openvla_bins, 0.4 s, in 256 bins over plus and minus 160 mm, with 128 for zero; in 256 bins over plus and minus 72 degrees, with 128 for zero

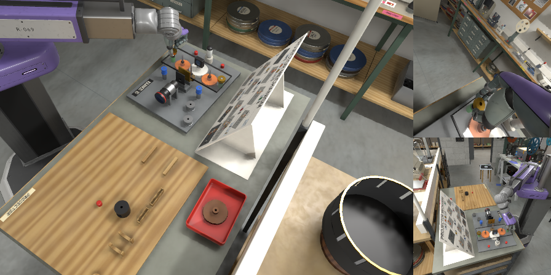R -129 -336 1144, -6 55 83, 14 -82 56, 23, tips 16 27 122, 24 63 123, 7 66 122, -8 30 75, -17 32 67. Base. Camera 842, 6 -56 -83

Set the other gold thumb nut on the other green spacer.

127 132 132 128 128 128 19 128 127 128 128 128 128 128 128 128 128 127 125 129 127 125 128 128 128
